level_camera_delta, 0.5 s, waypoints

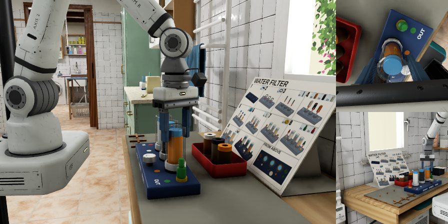R 19 173 636, -1 100 0, -78 0 -63, 59. Base. Camera 309, 0 18 98, 100 0 0

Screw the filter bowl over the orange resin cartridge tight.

R500500499500477500483 B500500500
